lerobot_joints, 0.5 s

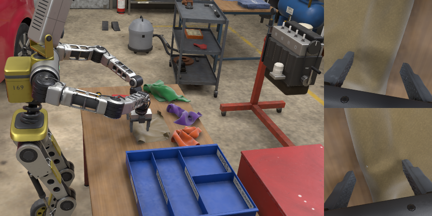R joints 77 16 -97 70 86 -69 -36, 508 -39 36, 0 14 -99, 100 0 0, 78. L joints 78 24 -98 74 88 -68 -40, 509 90 36, 0 -14 -99, -100 0 0, 78. Torso joints 433. Base. Camera 149 -1706 1130, 24 84 -49, 97 -23 7
{"right_j1.pos": 76.9, "right_j2.pos": 16.1, "right_j3.pos": -97.5, "right_j4.pos": 69.8, "right_j5.pos": 86.3, "right_j6.pos": -68.8, "right_j7.pos": -35.8, "right_grip.pos": 71, "left_j1.pos": 77.7, "left_j2.pos": 23.9, "left_j3.pos": -98.4, "left_j4.pos": 74.1, "left_j5.pos": 88.0, "left_j6.pos": -67.7, "left_j7.pos": -39.9, "left_grip.pos": 71, "t1.pos": 433.2, "forward.pos": 0.0, "left.pos": 0.0, "turn_left.pos": 0.0}

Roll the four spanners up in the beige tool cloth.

{"right_j1.pos": 75.6, "right_j2.pos": 15.3, "right_j3.pos": -97.7, "right_j4.pos": 67.8, "right_j5.pos": 85.8, "right_j6.pos": -67.7, "right_j7.pos": -37.0, "right_grip.pos": 71, "left_j1.pos": 77.5, "left_j2.pos": 23.4, "left_j3.pos": -100.6, "left_j4.pos": 73.0, "left_j5.pos": 88.7, "left_j6.pos": -65.5, "left_j7.pos": -40.3, "left_grip.pos": 71, "t1.pos": 432.2, "forward.pos": 0.1, "left.pos": 0.0, "turn_left.pos": 0.0}
